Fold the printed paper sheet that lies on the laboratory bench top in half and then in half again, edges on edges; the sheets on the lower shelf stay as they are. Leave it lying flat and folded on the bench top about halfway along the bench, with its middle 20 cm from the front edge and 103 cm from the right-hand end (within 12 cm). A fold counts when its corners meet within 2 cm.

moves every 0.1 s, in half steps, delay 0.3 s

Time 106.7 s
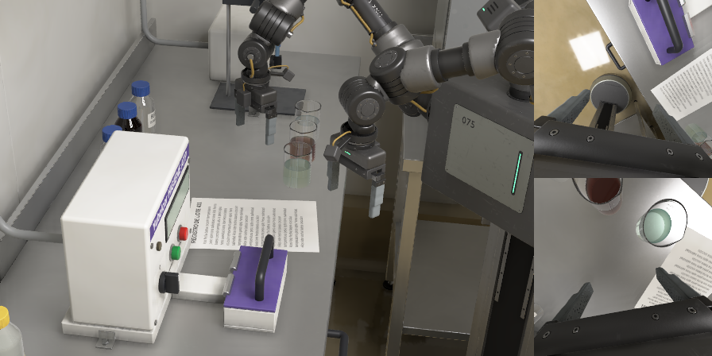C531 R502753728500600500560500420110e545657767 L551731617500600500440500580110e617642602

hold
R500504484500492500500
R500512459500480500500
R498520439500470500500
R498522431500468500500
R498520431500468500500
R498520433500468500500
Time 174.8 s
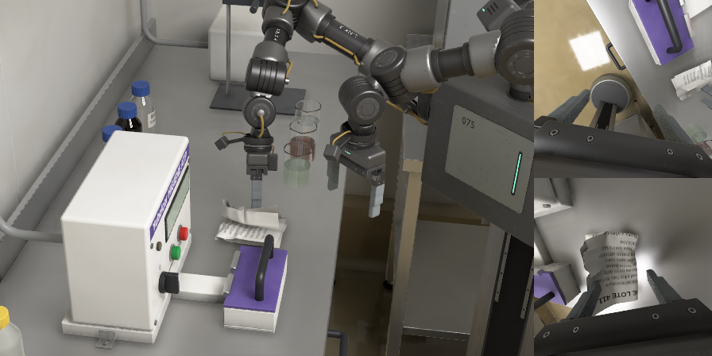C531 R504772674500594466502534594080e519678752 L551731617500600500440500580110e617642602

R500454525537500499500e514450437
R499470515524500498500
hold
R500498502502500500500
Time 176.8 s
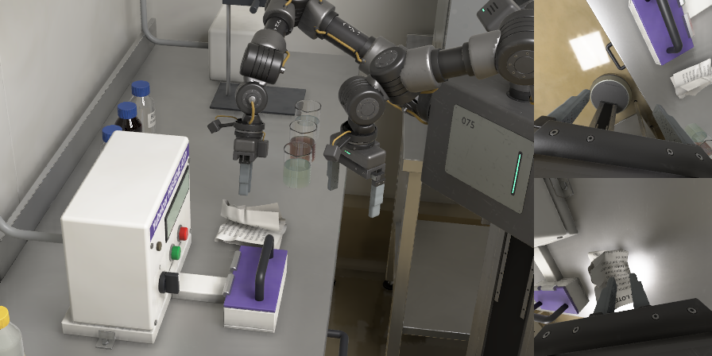C531 R497766679494593465516536592024e521678756 L551731617500600500440500580110e617642602

R491536481
R495536481
R498536482
R497536488502500500500
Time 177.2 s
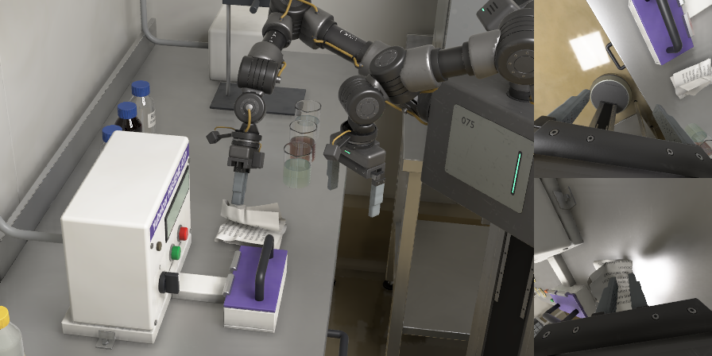C531 R493773677489587452521550584020e522690765 L551731618500600500440500580110e617642602

R499526494514500497500
R500518498529500493500
R499514496537500491500
R501516496539500491512
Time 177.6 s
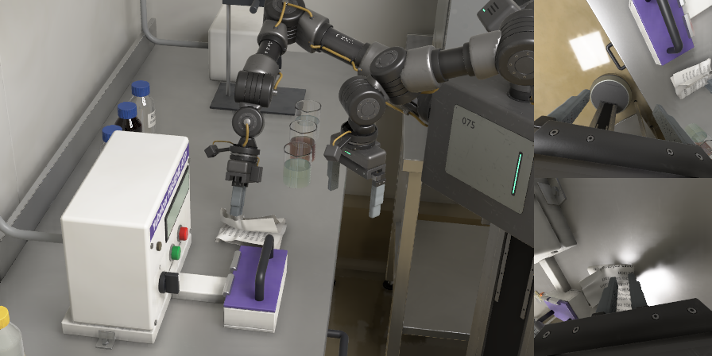C531 R492780674489587453521549585020e518691760 L551731617500600500440500580110e617642602

R499514494535500492500
R498514490529500493525
R497512486521500495500
R497514488515500494523
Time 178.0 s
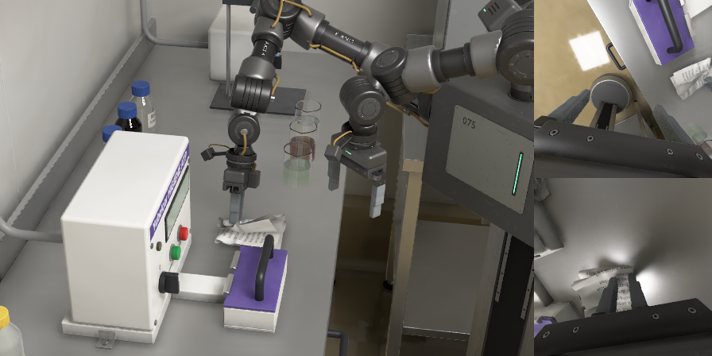C531 R492781673494597475523526594020e514682743 L551731617500600500440500580110e617642602

R495512489511500495500
R496514491509502496512
R495514487510500498500
R495516489510500498507
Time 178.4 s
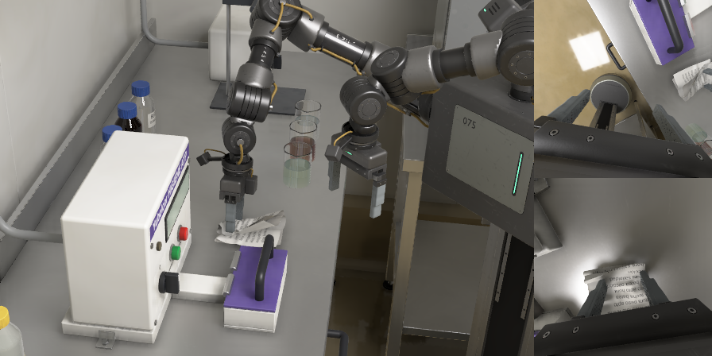C531 R492781670497599488523512597059e512677727 L552731617500600500440500580110e617642602

R495516487510500498500
R496518491510500498497
R497518495506500499500
R500516498501500498490
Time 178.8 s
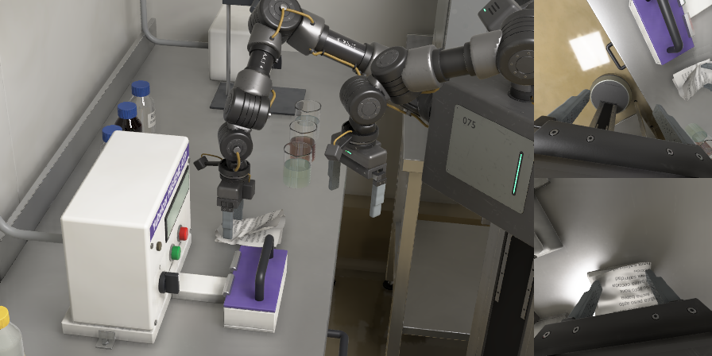C531 R491782667499600496524504597077e512676718 L552731617500600500440500580110e617642602

R498516500500500498490
R499516502500500498508
hold
R499514502
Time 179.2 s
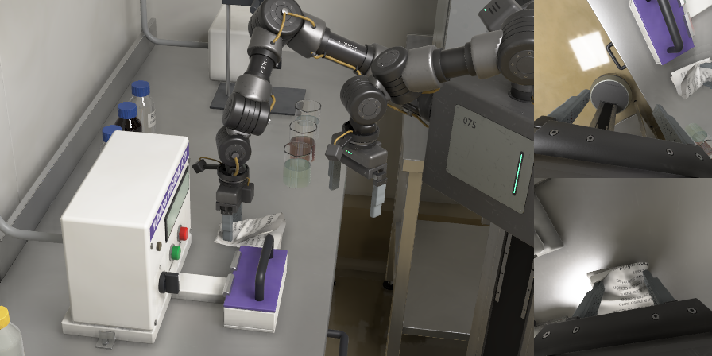C531 R491782666500600500524500597068e512676713 L552731617500600500440500580110e617642602

hold
hold
hold
hold
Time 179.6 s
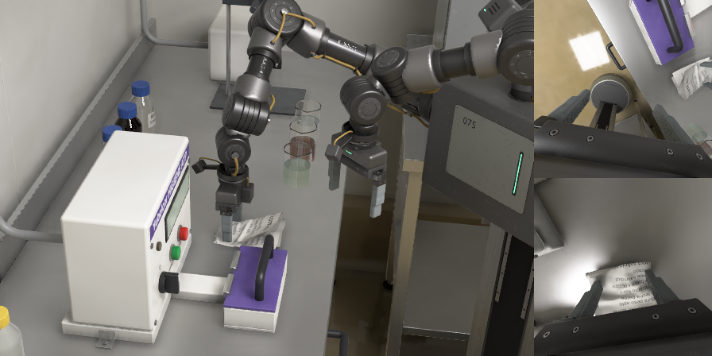C531 R491782666500600500523500597075e512676713 L552731617500600500440500580110e617642602

hold
R499514502500500500490
R499514502500500500490
R499514502500500500490
R499514502500502498495
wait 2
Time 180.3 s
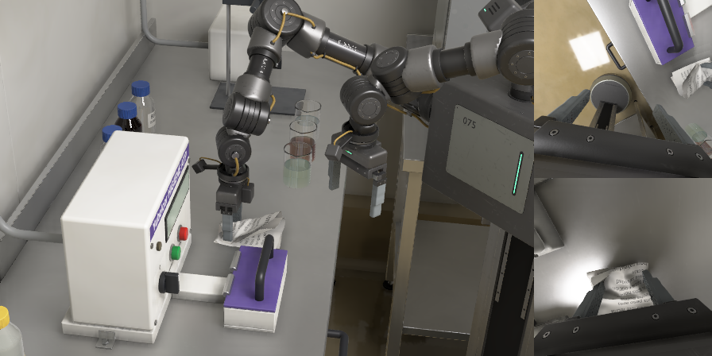C531 R491782666499600500523500597066e512676713 L552731617500600500440500580110e617642602

R499514502500500500500
hold
hold
hold
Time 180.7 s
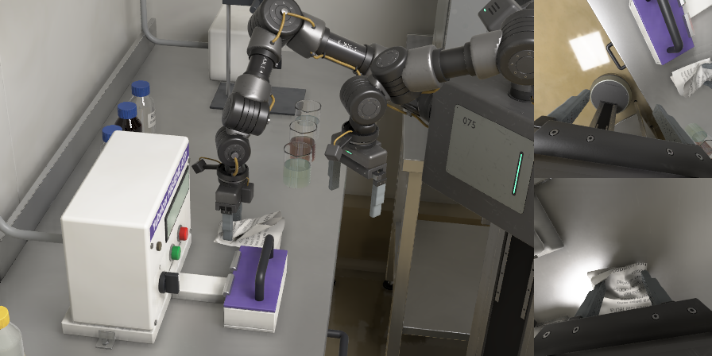C531 R491782666500600500524500597063e512676713 L552731617500600500440500580110e617642602

R499514502500500498516
hold
hold
hold
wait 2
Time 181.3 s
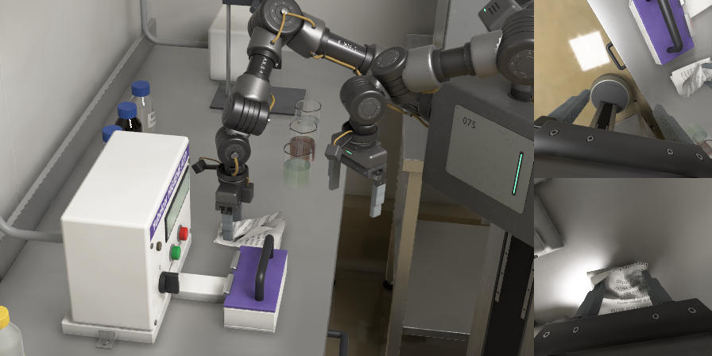C531 R491782666500600500524500597064e512676713 L552731617500600500440500580110e617642602

R499506504
R499488504e501496512
R501468506496500501497
R505448511490500502500
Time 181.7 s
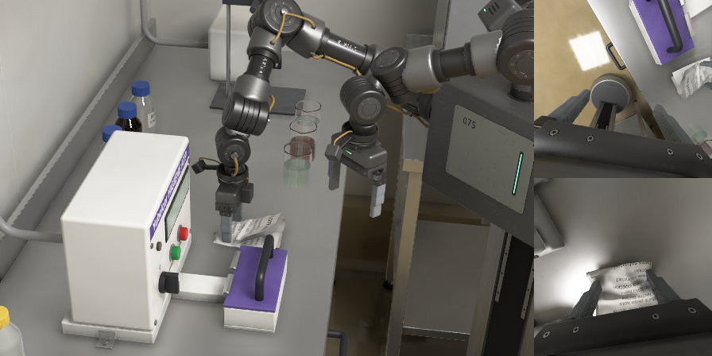C531 R491782666500600500523500597078e512676712 L551731617500600500440500580110e617642602

R519436518484500504491
R535430525479500505500
R548430528475500506490
R556430528473500507500
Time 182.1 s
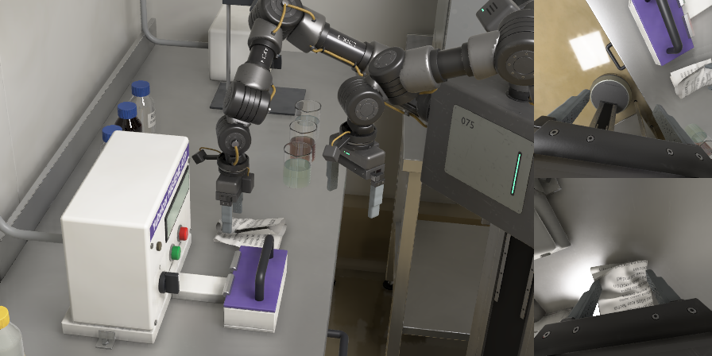C531 R491777667500600497523503597078e513673718 L551731617500600500440500580110e617642602

R548444521479500505500
R527470510
hold
hold
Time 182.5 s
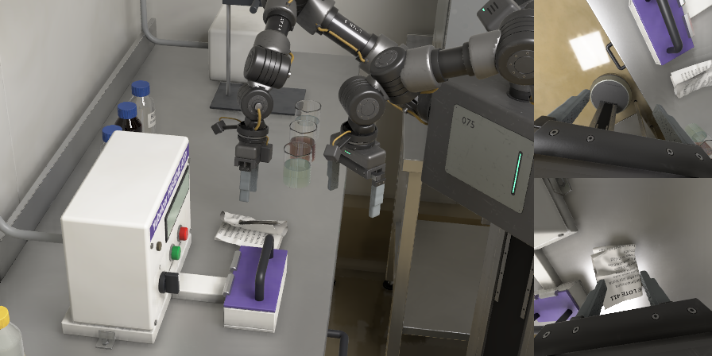C531 R499763672495598481523520595060e520668740 L551731617500600500440500580110e617642602

hold
R515514486486502503507
R532526472473504507512
R541532464467504508500
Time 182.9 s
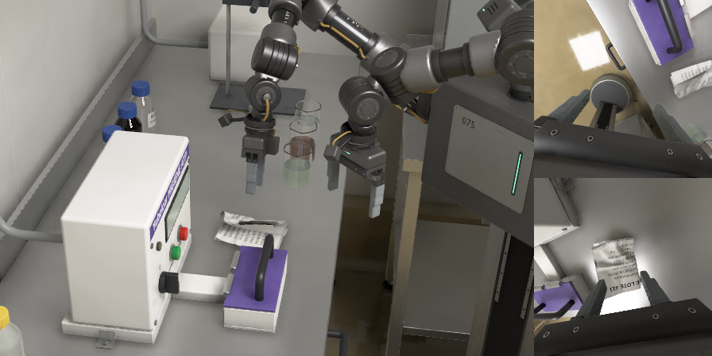C531 R503759673494597476523524594060e522668746 L551731617500600500440500580110e617642602

R538532462467504508511
R535534465471504507500
R530534470475504506500
R519534483484504504500
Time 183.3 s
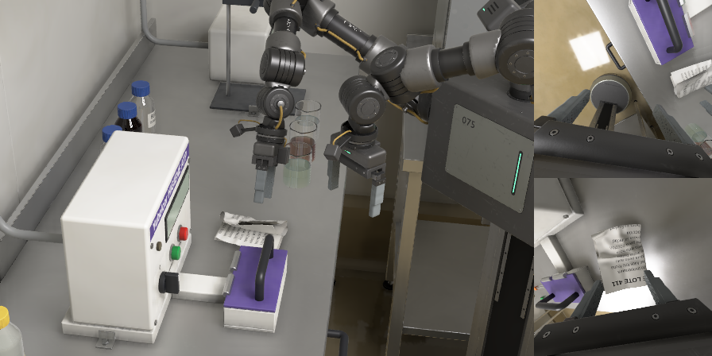C531 R508764668489591460523541588076e521674751 L551731618500600500440500580110e617642602

R509534494e486536503
R502534500e487530499
R500534500502500500500e489518488
R497528497516500496500e484482450
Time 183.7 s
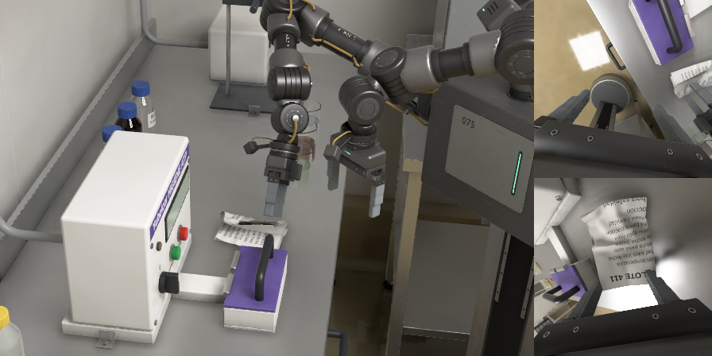C531 R513771663485584448524554581076e518683754 L551731617500600500440500580110e617642602

R499522494529500491500
R500522490538498489500
R498524492540500488500
R499526494540500488500
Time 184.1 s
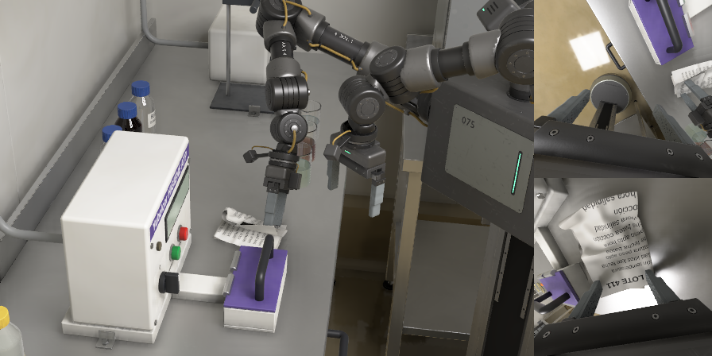C531 R513777663486587453525549584076e515686750 L551731618500600500440500580110e617642602

R499528496538500489500
R500528498538500489500e496494396
R498528499536500489500e490518414
R498522499523500492500
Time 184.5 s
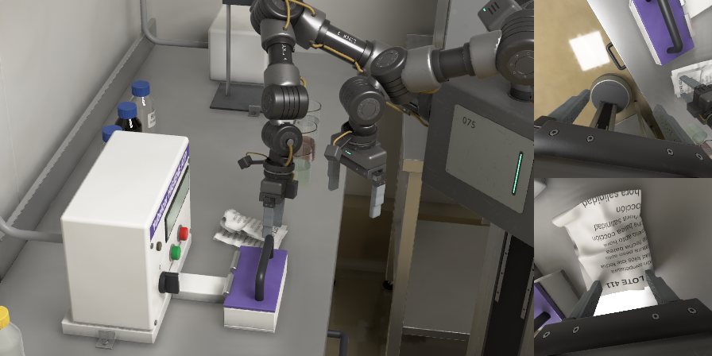C531 R513780661493597476527525593076e513675727 L551731617500600500440500580110e617642602

R500516500
hold
hold
R499514502
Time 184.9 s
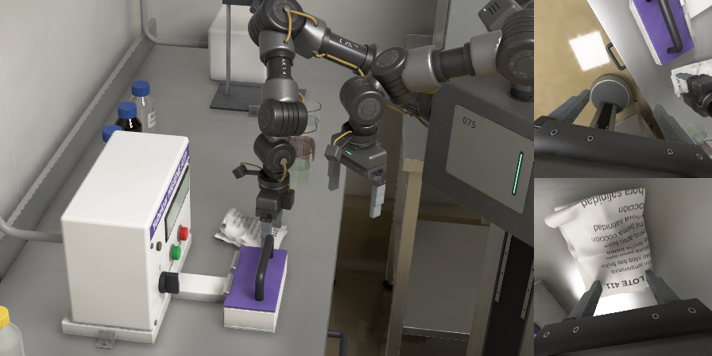C531 R513783661500600500528500596076e512675710 L551731617500600500440500580110e617642602

R499504502 L498500499
R499488502
R499468506498502500500
R502452510492502502500
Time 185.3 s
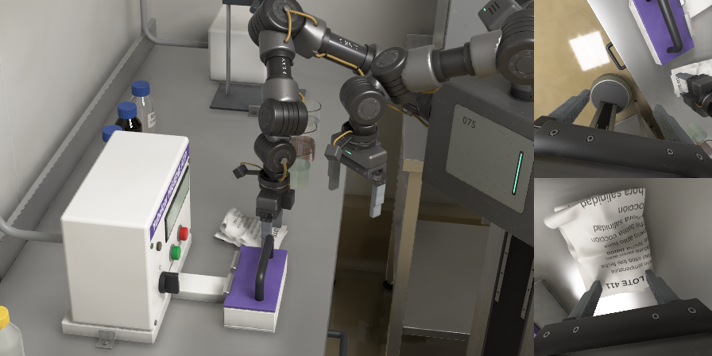C531 R513783661500600500528500596076e512675710 L551731617500600500440500580110e617642602

R500442518486500503500
R492440527482500504500
R480438536481500505500
R470438540479500507500
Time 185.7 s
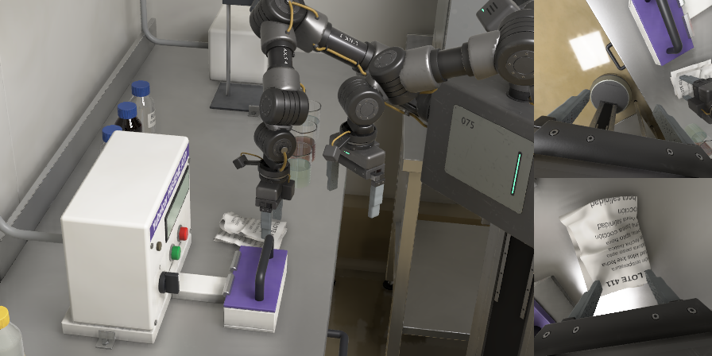C531 R513777662499600498529502596076e514671714 L551731617500600500440500580110e617642602

R475452533485500506500
R488474517492500502500
hold
hold
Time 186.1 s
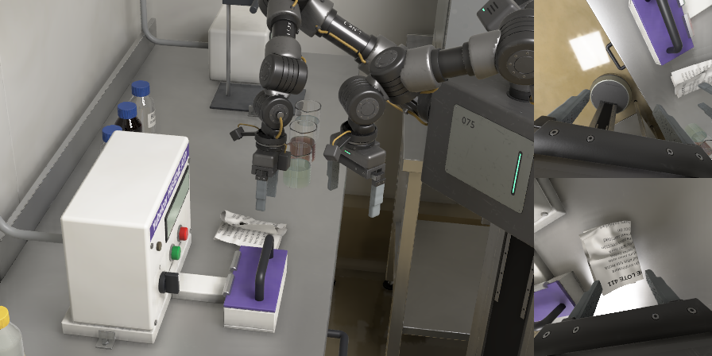C531 R509764669495598483528518594076e518668734 L551731617500600500440500580110e617642602

hold
hold
R499502502506514499493e496498484
R497502505510528498487
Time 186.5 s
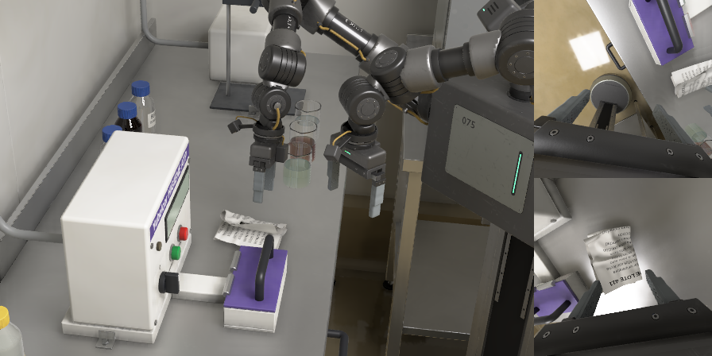C531 R508762670495598481528520594076e520668740 L551731617500600500440500580110e617642602

R497502503513536495500
R495502503513536493493
R495502503513536493500
R495504505513536493494
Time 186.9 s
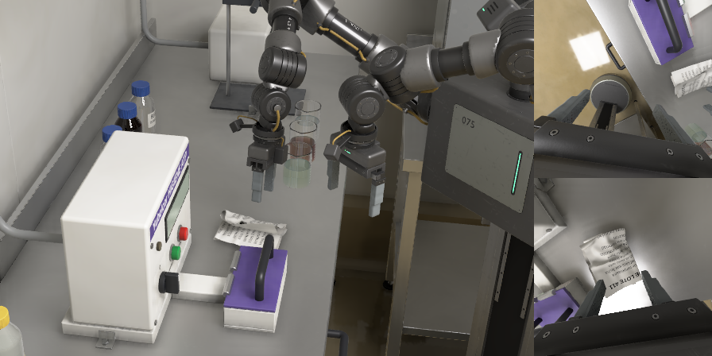C531 R507762671494599486540515591063e519667737 L551731618500600500440500580110e617642602

R495504505510536491500
R495504505508536492495
R497506505507538494500
R499508502503538497495
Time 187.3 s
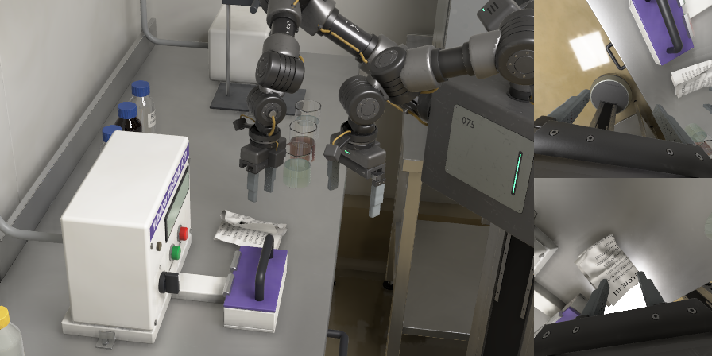C531 R506763672497600496562505578050e519665730 L551731617500600500440500580110e617642602

R500510502502538500500
R502512501500538500495
R502512501500538500500e491516504
R500510500500538500495
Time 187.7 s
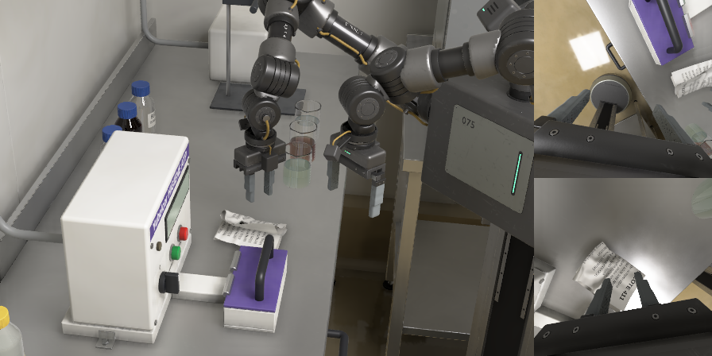C531 R506764673500600500581500559040e518666727 L551731617500600500440500580110e617642602

R500510500500538500500
R500512502500540500495
R502512501500540500500
R502510501500538500495
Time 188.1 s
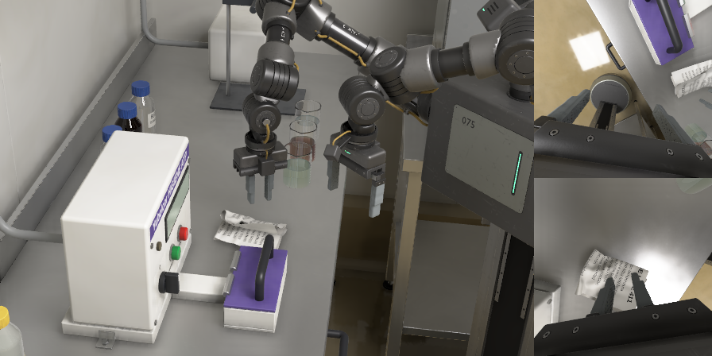C531 R506766673500600500594500535030e517668727 L551731617500600500440500580110e617642602

R500510500500538500500
R500512500500538500495
R500512500500538500500
R500512502500538500500
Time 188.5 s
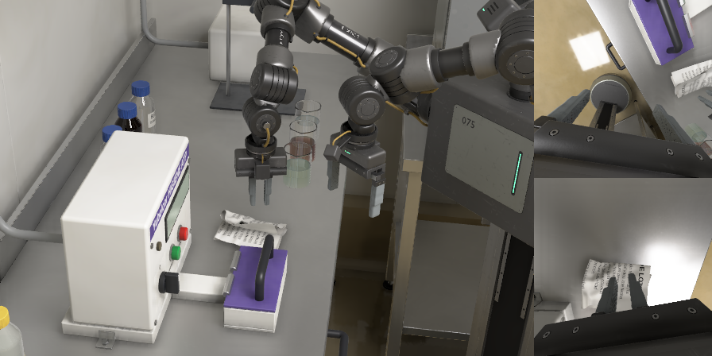C531 R506769673500600500600500508020e516670727 L551731617500600500440500580110e617642602

R500516502500532500500
R502522500500522500500
R500528498500512500500
R499532496500504500497
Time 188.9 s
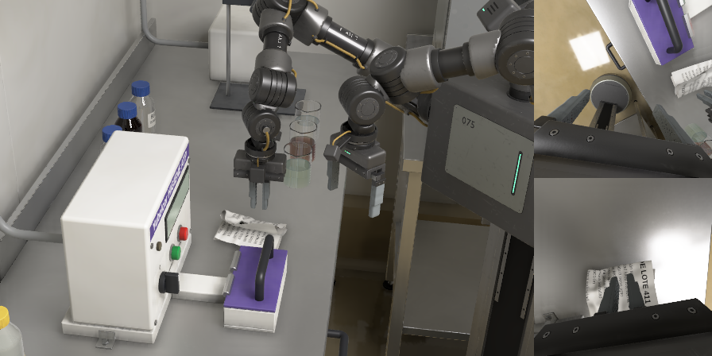C531 R506771674500600500598500481015e515672727 L551731617500600500440500580110e617642602

R500536498500500500497
R500536498499500502497
R501536498
R501534498500500500500e488526493
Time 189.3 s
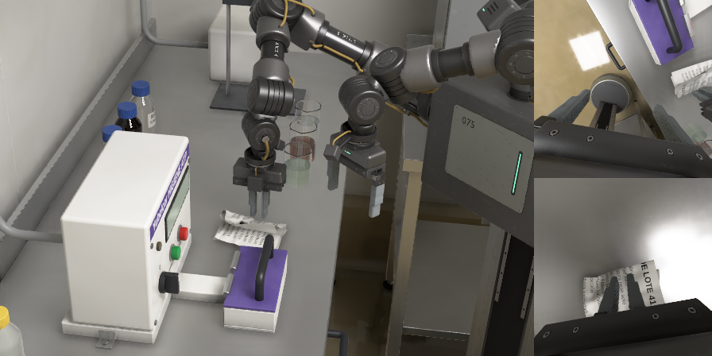C531 R506777673500600500597500474012e513675726 L551731617500600500440500580110e617642602

R500524498
hold
hold
hold
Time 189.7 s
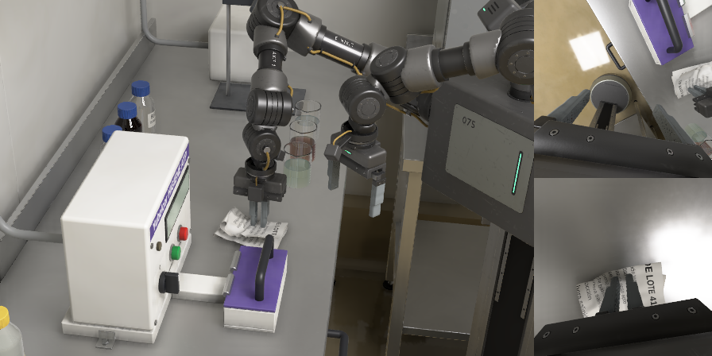C531 R506783673499600500596501474012e511679724 L551731617500600500440500580110e617642602

R500518500500500498540
R500518500500500498540
R500518500500500498540
R497518503502500500540
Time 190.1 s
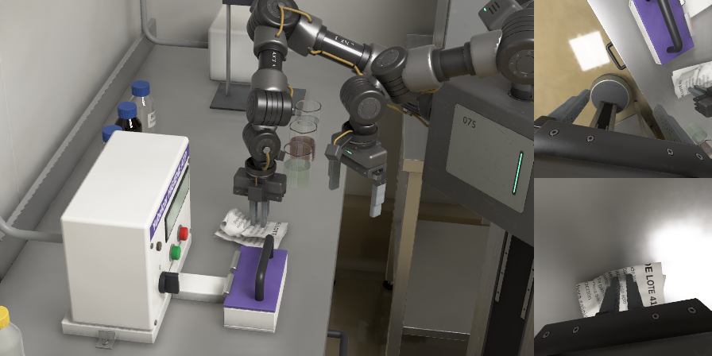C531 R506783673499600500596500474012e511679724 L552731618500600500440500580110e617642602

R495518505502500500540
R495518505502500500540
R495518505502500500536
hold
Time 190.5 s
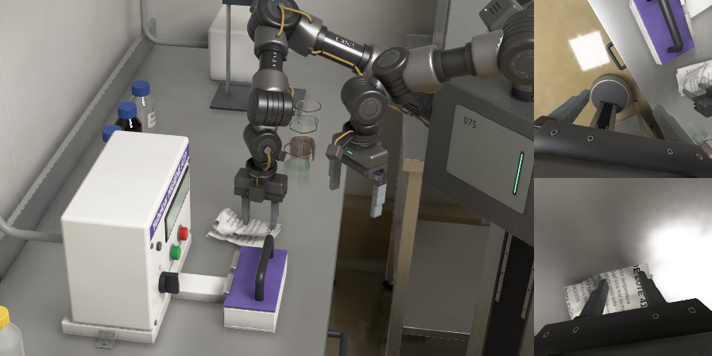C531 R506783672500600499597500474060e511679724 L552731617500600500440500580110e617642602

hold
hold
hold
hold
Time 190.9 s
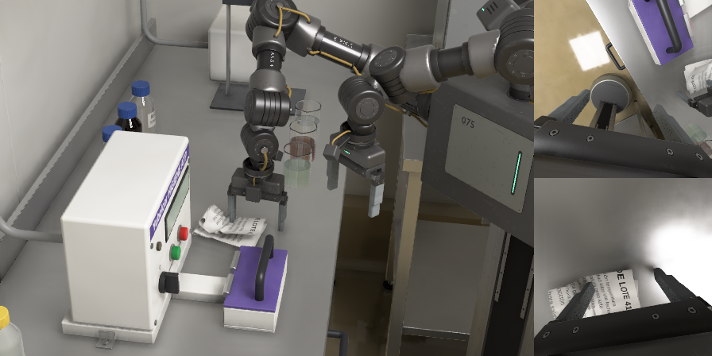C531 R505783672499600500596501474103e511679724 L551731618500600500440500580110e617642602

R507512502499500494500
R511508502498500490500
R521506503
R536508504
R548508505
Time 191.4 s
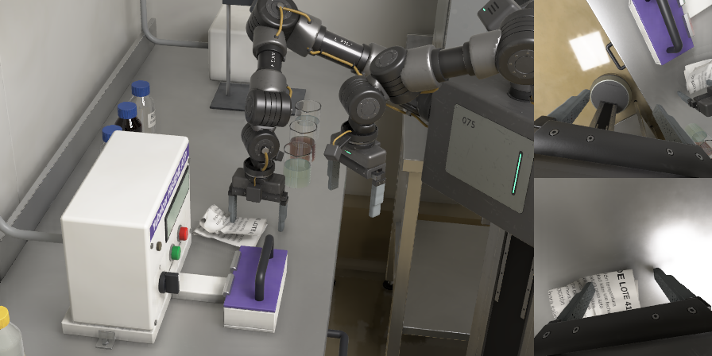C531 R505783672499600500596501474104e511679724 L551731617500600500440500580110e617642602

R555508505
R553508506
R544504504501498494497
R528486504
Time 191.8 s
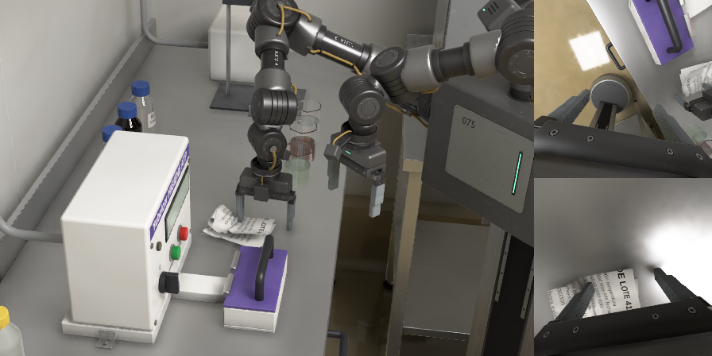C531 R511782673500600499596499474104e511679725 L551731617500600500440500580110e617642602

R509466504499500494476
R487458507500502498500
R474464510501500504468
R466474514501500506500
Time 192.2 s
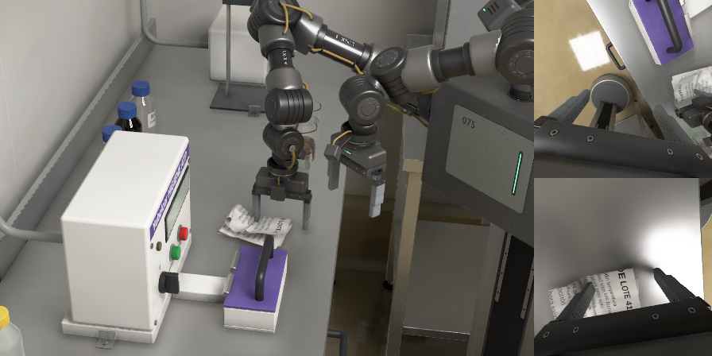C531 R519782674502600500597498475101e512677724 L551731617500600500440500580110e617642602

R462478515502500508465e507494519
R461478516504500507500
R462478513504500507500
R476486510
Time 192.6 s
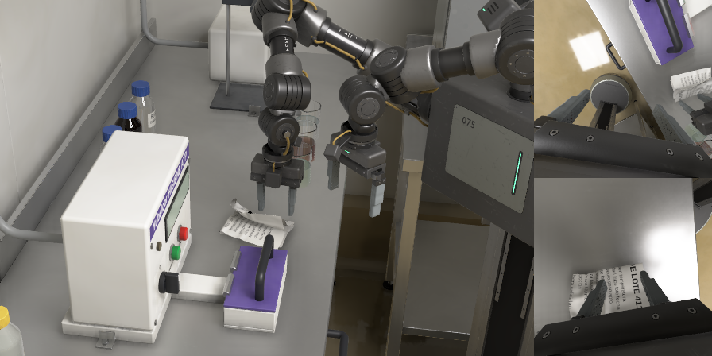C531 R515774675500600499597500474055e514673729 L551731617500600500440500580110e617642602

hold
hold
R500500500
hold
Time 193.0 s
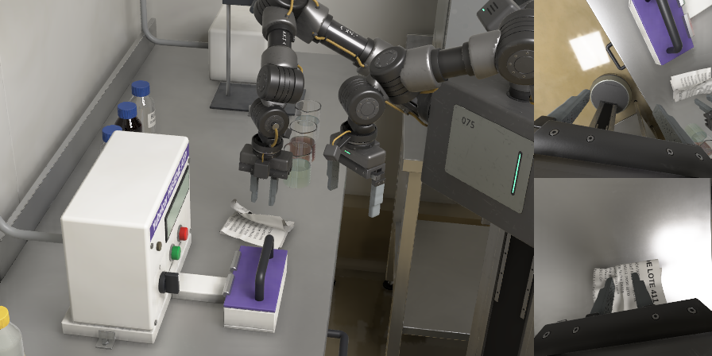C531 R508770678496600501596504474031e516671731 L551731617500600500440500580110e617642602

R503512497501504504487
R509532494502512508500
R510546491502514508484
R509546494501512506500
R505538497501508504500
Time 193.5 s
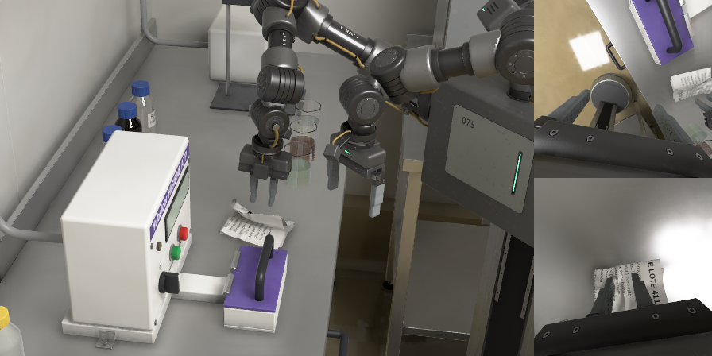C531 R507771678495600502596505473031e515672731 L551731617500600500440500580110e617642602

R502532500
R498522500500500500508
R494512501497500497500
R493506504497500495513
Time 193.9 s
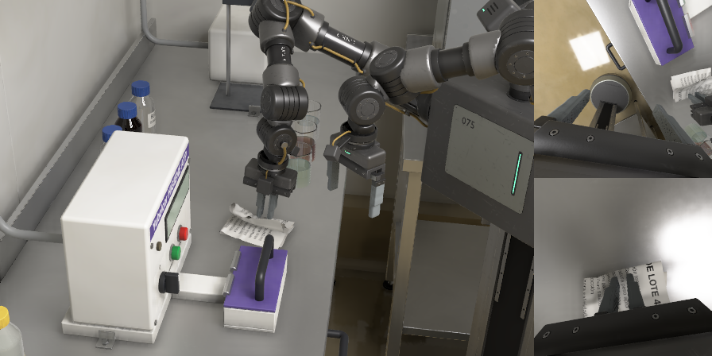C531 R509781677491599504593510465015e513675725 L551731617500600500440500580110e617642602

R491506506
R491506506499500496508
R489506505
R489506505500500498508
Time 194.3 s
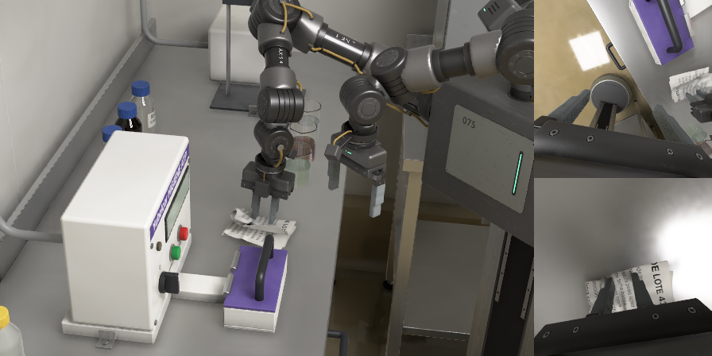C531 R508782677493600502593508465030e512677726 L551731617500600500440500580110e617642602

R489506505
R491506504501500498509
R489506505
R489506505500500500508
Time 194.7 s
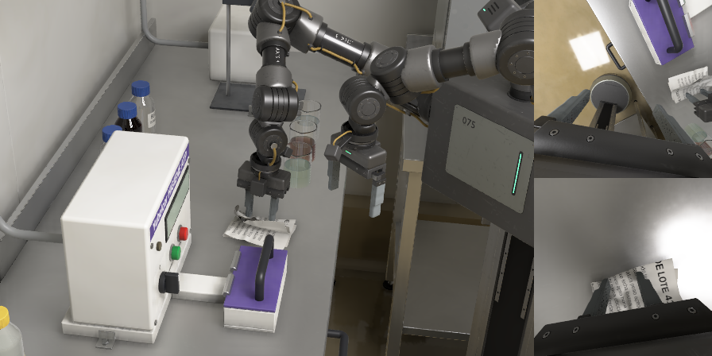C531 R507782678494600501593506465046e512678728 L551731617500600500440500580110e617642602

R489506507
R491506506500500500508
R489504507
R491506504501500498500
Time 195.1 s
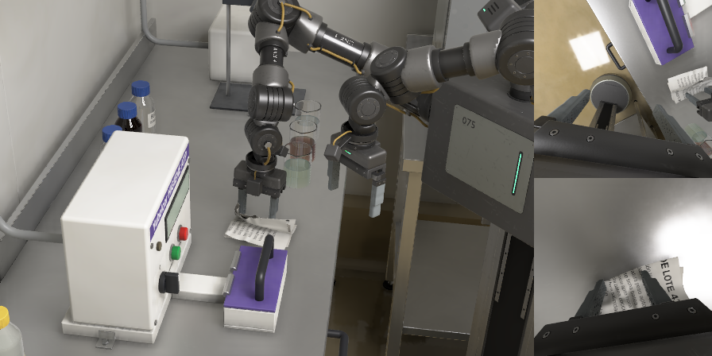C531 R505782679496600501593504465062e512678729 L551731617500600500440500580110e617642602

R495510503499500494500
R497510503498500492500
R497510503
hold
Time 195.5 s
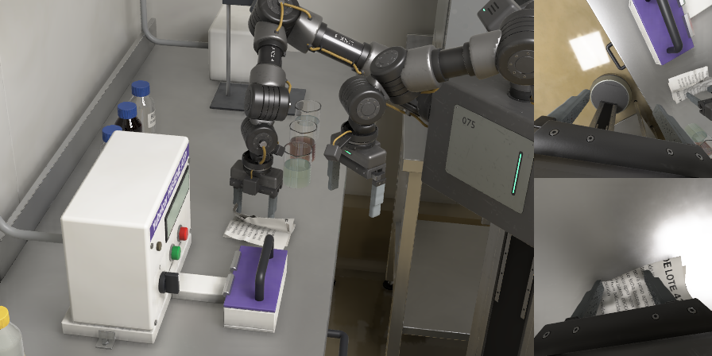C531 R503782679498600501594503465070e512679730 L551731617500600500440500580110e617642602

hold
R501488504500498500493
R499470506500496500490e508488515
R498464507500486500490
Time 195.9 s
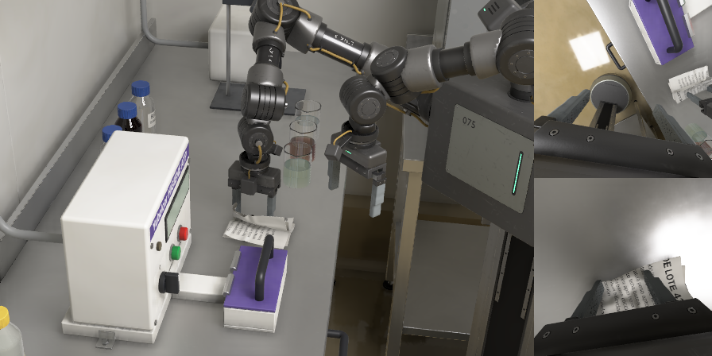C531 R503782679500600500594500465070e511680731 L551731617500600500440500580110e617642602

R497472505500476500500
R493480504500466500486
R491486504500462500477
R489490505502460500500
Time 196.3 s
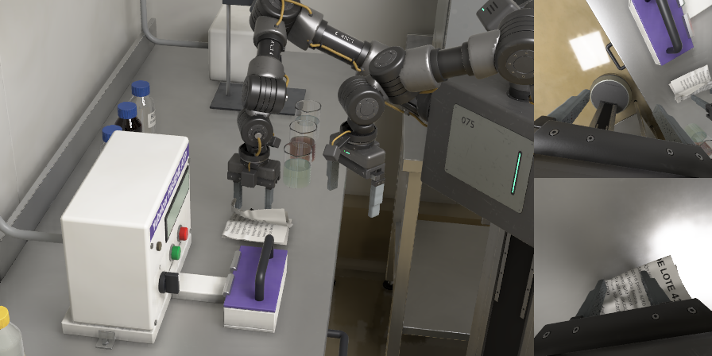C531 R502778681500600500596500471060e513678733 L551731617500600500440500580110e617642602

R489490507500458500479
R489490505500458500500
R491490504500458500496
R491494504500458502500
